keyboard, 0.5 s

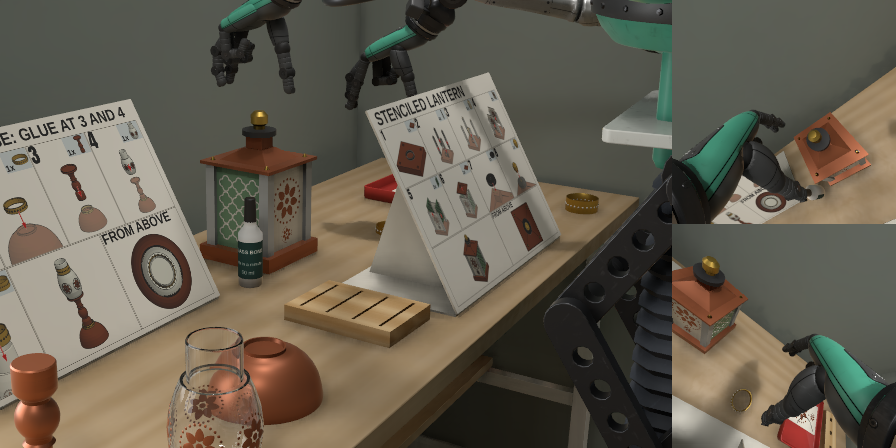R 83 307 1638, 0 100 0, -89 0 46, 96, tips 15 -11 123, 24 103 125, 7 104 125, -10 40 66, -21 40 59. L -110 241 1451, 0 100 1, 83 1 -55, 96, tips 15 11 123, 24 -104 125, 6 -104 125, -10 -40 66, -21 -39 59. Camera 525, 1 30 95, 100 -2 0

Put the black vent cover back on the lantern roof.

L> a2 r12 s68 q3
